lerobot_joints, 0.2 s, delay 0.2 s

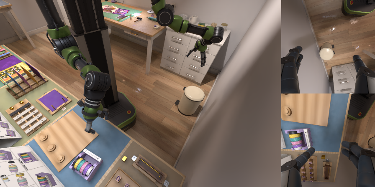R joints -4 6 92 -36 -81 -114, 537 -251 184, 0 0 -100, -48 88 0, 69, tips 0 -44 146, 12 43 146, -12 43 146. L joints 41 33 51 -27 -113 -45, 443 594 168, 0 0 -100, -100 0 0, 126, tips 0 75 145, 12 -74 147, -12 -74 147. Torso joints 843. Base. Camera 882 -278 761, -51 40 -76, 59 81 3
{"right_j1.pos": -4.1, "right_j2.pos": 5.9, "right_j3.pos": 92.4, "right_j4.pos": -36.3, "right_j5.pos": -81.0, "right_j6.pos": -113.9, "right_grip.pos": 55, "right_thumb_x.pos": 0.0, "right_thumb_y.pos": -43.7, "right_thumb_z.pos": 145.6, "right_index_x.pos": 11.5, "right_index_y.pos": 42.6, "right_index_z.pos": 146.5, "right_middle_x.pos": -11.5, "right_middle_y.pos": 42.7, "right_middle_z.pos": 146.4, "left_j1.pos": 40.8, "left_j2.pos": 32.6, "left_j3.pos": 51.0, "left_j4.pos": -27.2, "left_j5.pos": -113.4, "left_j6.pos": -45.1, "left_grip.pos": 100, "left_thumb_x.pos": 0.0, "left_thumb_y.pos": 75.2, "left_thumb_z.pos": 145.4, "left_index_x.pos": 11.5, "left_index_y.pos": -74.1, "left_index_z.pos": 146.5, "left_middle_x.pos": -11.5, "left_middle_y.pos": -74.1, "left_middle_z.pos": 146.5, "t1.pos": 842.7, "forward.pos": 0.0, "left.pos": 0.0, "turn_left.pos": 0.0}

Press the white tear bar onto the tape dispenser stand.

{"done": true}
